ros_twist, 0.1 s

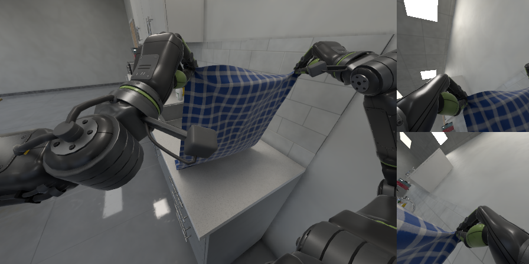R 373 -578 456, 72 -41 -56, 47 -30 83, 0, tips 18 43 124, 22 53 126, 6 45 125, -13 47 122, -27 49 109. L 375 -173 483, 63 -74 -24, -21 14 -97, 0, tips 13 -44 123, 22 -51 126, 5 -49 126, -12 -47 122, -28 -49 110. Head -28 33. Camera 101 -45 524, 74 -39 -55, -47 -88 0

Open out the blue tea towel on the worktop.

right_twist: {linear: {x: 0.021, y: 0.006, z: 0.227}, angular: {x: -0.20, y: -0.30, z: 0.07}}
right_gripper: {position: 0.000}
right_thumb: {thumb_x: 0.000, thumb_y: 0.000, thumb_z: 0.000}
right_index: {index_x: 0.000, index_y: 0.000, index_z: 0.000}
right_middle: {middle_x: 0.000, middle_y: 0.000, middle_z: 0.000}
right_ring: {ring_x: 0.000, ring_y: 0.000, ring_z: 0.000}
right_little: {little_x: 0.000, little_y: 0.000, little_z: 0.000}
left_twist: {linear: {x: 0.027, y: 0.002, z: 0.225}, angular: {x: -0.13, y: -0.03, z: 0.33}}
left_gripper: {position: 0.000}
left_thumb: {thumb_x: 0.000, thumb_y: 0.000, thumb_z: 0.000}
left_index: {index_x: 0.000, index_y: 0.000, index_z: 0.000}
left_middle: {middle_x: 0.000, middle_y: 0.000, middle_z: 0.000}
left_ring: {ring_x: 0.000, ring_y: 0.000, ring_z: 0.000}
left_little: {little_x: 0.000, little_y: 0.000, little_z: 0.000}
head: {pan: 0.00, tilt: 0.00}
